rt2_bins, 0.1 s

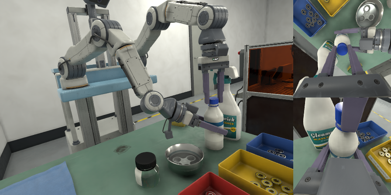R 854 138 71, 44 77 -47, 87 -50 0, 59. L 850 123 172, 1 0 -100, -56 -83 -1, 30. Camera 1153 -321 321, -82 52 -23, 55 83 -11

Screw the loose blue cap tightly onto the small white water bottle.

0 128 128 128 128 128 128 99 127 128 128 128 128 128 255
